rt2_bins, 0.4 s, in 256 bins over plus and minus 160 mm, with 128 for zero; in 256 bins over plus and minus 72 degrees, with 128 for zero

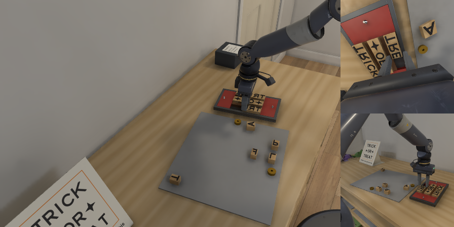R 602 42 843, 0 0 -100, -36 93 0, 35. Camera 138 851 1553, 58 -52 -63, -71 -70 -7

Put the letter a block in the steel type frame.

0 114 141 144 128 128 175 165
